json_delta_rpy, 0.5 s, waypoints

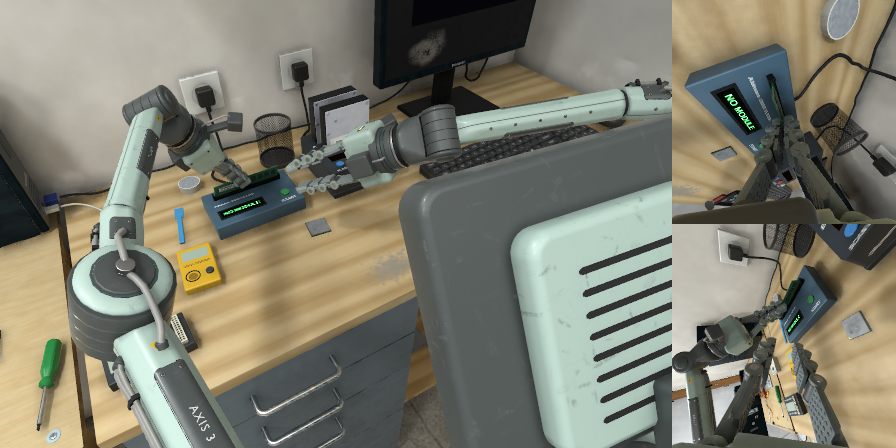R 651 -5 143, 67 56 -48, -47 -19 -86, 26. L 800 66 72, 25 -48 -84, 96 0 28, 2. Camera 97 219 579, 66 -33 -68, -48 -88 -4

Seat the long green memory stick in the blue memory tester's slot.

{"right": {"position": {"x": 0.1, "y": -0.3, "z": 0.0}}, "left": {"position": {"x": -4.0, "y": -0.4, "z": -4.3}, "rotation": {"roll": -0.4, "pitch": 0.2, "yaw": -0.8}, "grip": 0.00}}
